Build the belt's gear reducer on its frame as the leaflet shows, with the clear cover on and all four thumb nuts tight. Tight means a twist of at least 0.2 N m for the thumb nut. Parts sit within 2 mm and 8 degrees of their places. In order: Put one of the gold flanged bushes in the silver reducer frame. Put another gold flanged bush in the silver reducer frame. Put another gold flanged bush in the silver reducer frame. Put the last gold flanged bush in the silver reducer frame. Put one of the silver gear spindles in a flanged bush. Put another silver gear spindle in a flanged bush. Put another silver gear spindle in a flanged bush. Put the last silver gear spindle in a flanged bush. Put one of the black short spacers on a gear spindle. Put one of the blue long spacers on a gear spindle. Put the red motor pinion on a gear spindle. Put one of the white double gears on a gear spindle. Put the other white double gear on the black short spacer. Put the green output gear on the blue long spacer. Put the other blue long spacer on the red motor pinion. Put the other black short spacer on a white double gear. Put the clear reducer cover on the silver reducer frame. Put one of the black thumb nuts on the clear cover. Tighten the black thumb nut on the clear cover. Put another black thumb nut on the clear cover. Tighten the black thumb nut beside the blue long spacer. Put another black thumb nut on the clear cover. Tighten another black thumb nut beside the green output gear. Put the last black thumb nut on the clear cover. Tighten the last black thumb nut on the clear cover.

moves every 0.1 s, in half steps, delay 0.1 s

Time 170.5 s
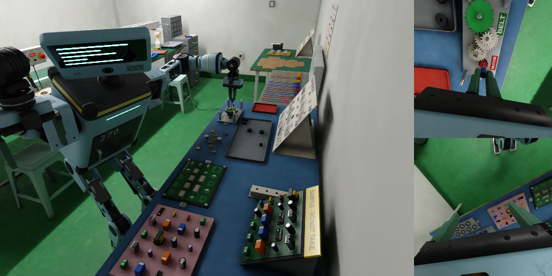C531 R396589380500600500559500581110e323557393 L535651617500600500410500543014e459597633

L500510500
L500512500
L500512500e498510502
L500510500e498510502
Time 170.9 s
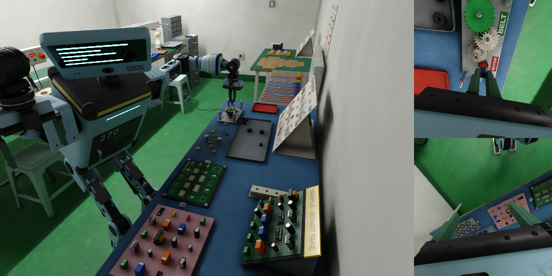C531 R396589380500600500559500581110e323557393 L534653618500600500410500543014e459598633

L500510500e500502500
L500512500
L500510500
L500510500
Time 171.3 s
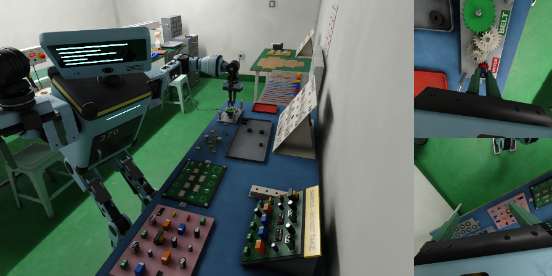C531 R396589380500600500559500581110e323557393 L535655618500600500410500543014e459598633

L500510500
L500510500
L500508500
L500506500
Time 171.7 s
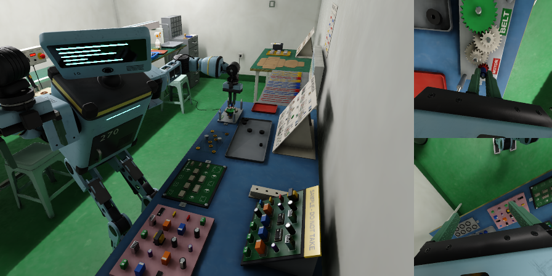C531 R396589380500600500559500581110e323557393 L534658618500600500410500543014e459598633

hold
hold
L500502500500500500514
L500502500500500500508
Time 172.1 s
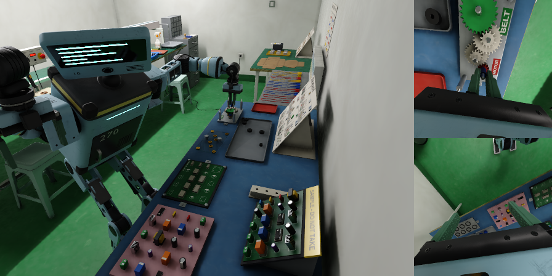C531 R396589380500600500559500581110e323557393 L534658618500600500410500543021e459598633

hold
hold
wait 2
L500494500
L500482500
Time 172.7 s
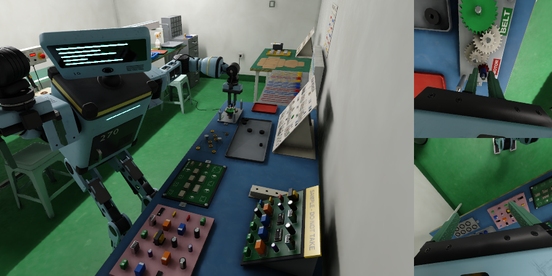C531 R396589380500600500559500581110e323557393 L534658618500600500410500543022e459598633

L502464496
L503444488
L510444461500506500500
L518464426500518500500
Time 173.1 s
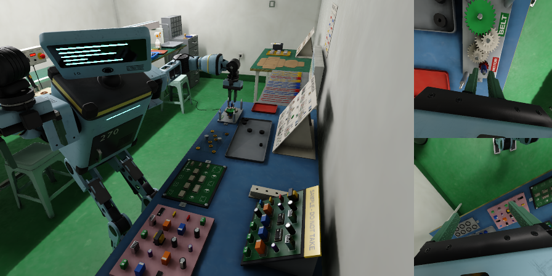C531 R396589380500600500559500581110e323557393 L535649615500600500410500543022e461597632

L526486403500524500500
L529496394500524500500
L529500392500524502500
L527500393500524500500
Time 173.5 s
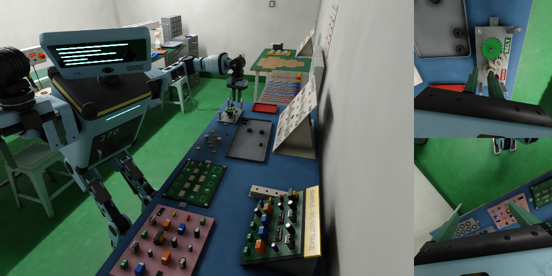C531 R396589380500600500559500581110e323557393 L541645594500600500418500558022e474601625

L527500395500524500500
L527500395500524500500
L529502392500524500500
L529502392500524500500e565516431
